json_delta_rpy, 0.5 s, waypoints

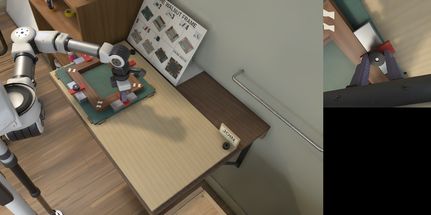R 631 77 79, 0 0 -100, -27 -96 0, 29. Base. Camera 260 -658 1028, 39 49 -78, 82 -58 5

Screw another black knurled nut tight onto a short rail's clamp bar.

{"arm": {"rotation": {"roll": 0.0, "pitch": 0.0, "yaw": -17.3}, "grip": 0.40}}
